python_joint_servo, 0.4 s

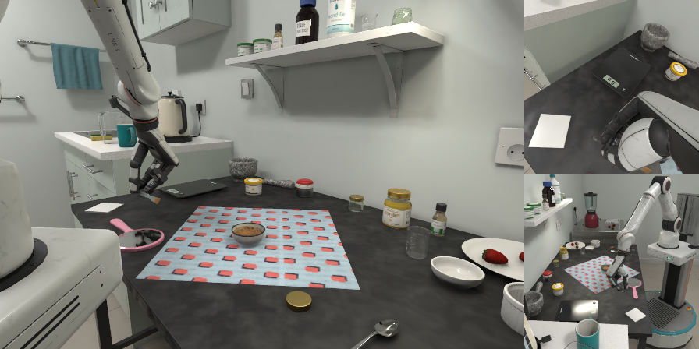R joints -5 32 103 -4 31 29, 662 107 85, -22 39 -89, 82 -43 -39, 0, tips 21 56 176, 34 74 178, 9 74 178, -14 61 79, -31 60 72. Torso joints 521. Camera -158 -312 320, 97 6 -22, 6 -100 0
arm.servo_j([-0.085, 0.564, 1.795, -0.073, 0.533, 0.502])
arm.gripper.move(0.000)
arm.move_thumb(0.021, 0.056, 0.176)
arm.move_index(0.034, 0.074, 0.178)
arm.move_middle(0.009, 0.074, 0.178)
arm.move_ring(-0.014, 0.061, 0.079)
arm.move_little(-0.031, 0.060, 0.072)
torso.move(0.521)

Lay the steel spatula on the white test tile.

arm.servo_j([-0.279, 0.661, 1.644, -0.330, 0.540, 0.787])
arm.move_thumb(0.023, 0.067, 0.172)
arm.move_index(0.032, 0.068, 0.176)
arm.move_middle(0.008, 0.068, 0.175)
arm.move_ring(-0.015, 0.062, 0.079)
